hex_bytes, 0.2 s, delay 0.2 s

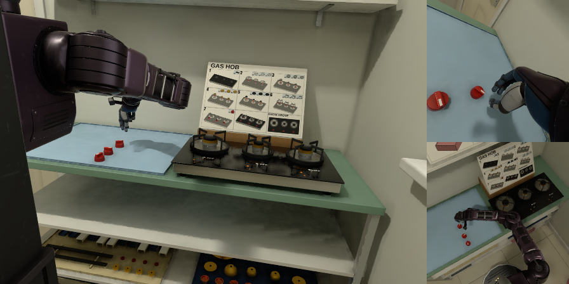R -336 330 1058, 0 100 0, -51 0 86, 14, tips 13 27 103, 20 52 104, 5 55 104, -9 34 55, -18 33 49. Base. Camera 417, 2 33 94, 100 -6 0

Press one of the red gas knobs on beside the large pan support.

83E83E88C800800800D357E970386381288982D80086483280080081A80C7FA810800800800
